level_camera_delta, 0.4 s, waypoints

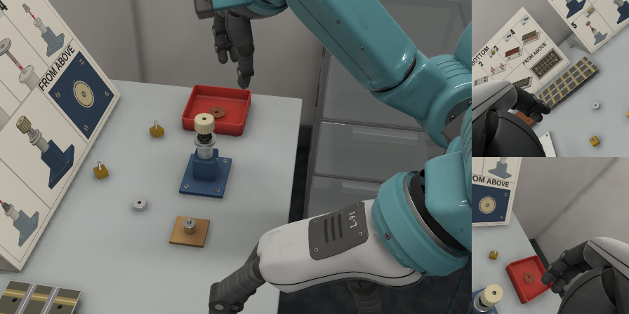R 4 397 633, 0 100 0, -30 0 95, 50, tips 15 14 124, 24 79 126, 6 79 125. L 56 386 239, 0 100 0, 100 0 -7, 96, tips 15 12 123, 21 -106 124, 4 -106 125. Base. Camera 614, 1 66 75, 100 -1 0

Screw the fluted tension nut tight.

done
